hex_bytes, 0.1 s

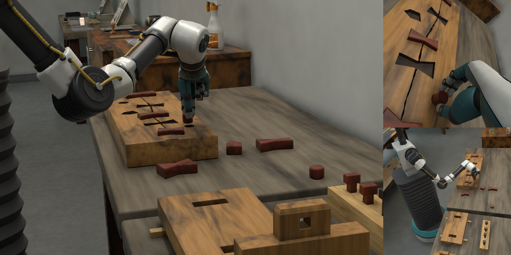R -23 347 1541, 0 100 0, 1 0 100, 19, tips 15 27 125, 25 62 126, 6 59 125, -10 42 58, -21 41 53. Base. Camera 443, -1 24 97, 100 5 0

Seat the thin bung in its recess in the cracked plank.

7EE81381681A808801F62800800800800800800800800800800800800800800800800800800
